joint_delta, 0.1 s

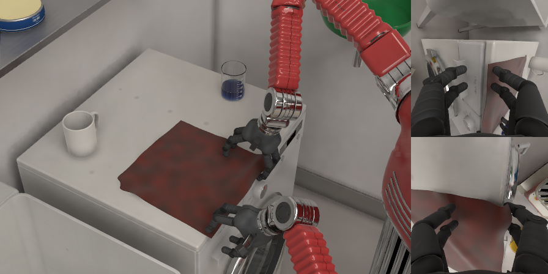R joints -33 124 9 144 -121 61 129, 351 -370 854, 24 -25 -94, -67 66 -34, 87, tips 18 -51 147, 18 52 146, -18 52 146, -18 -51 147. L joints 59 11 -79 109 -155 72 48, 473 -161 841, 50 -50 -71, 50 -50 71, 46, tips 18 31 147, 18 -31 147, -18 -31 147, -18 31 147. Torso joints 386. Camera 745 720 1973, -19 -72 -67, -97 24 1

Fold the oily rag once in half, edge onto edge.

R503499498500504498496495t500503500i500497500m500497500r500502500 L503495501493504500498500t500499500i500501500m500500500r500499500
